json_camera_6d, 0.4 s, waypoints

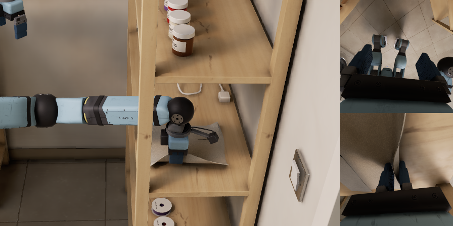R 17 127 1645, -6 77 63, 4 64 -77, 14. L -500 -267 1774, -6 80 60, 76 42 -49, 94. Camera 2002, 6 -80 -60
{"right": {"position": [0.017, 0.127, 1.645], "rotation": [0.997, 0.023, 0.067, 0.037, 0.636, -0.771], "gripper": 0.014}, "left": {"position": [-0.500, -0.267, 1.774], "rotation": [0.644, -0.425, 0.637, 0.763, 0.421, -0.491], "gripper": 0.094}}

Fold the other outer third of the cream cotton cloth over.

{"right": {"position": [0.018, 0.133, 1.637], "rotation": [0.997, 0.024, 0.067, 0.039, 0.607, -0.793], "gripper": 0.004}, "left": {"position": [-0.500, -0.267, 1.773], "rotation": [0.644, -0.425, 0.637, 0.763, 0.421, -0.490], "gripper": 0.094}}
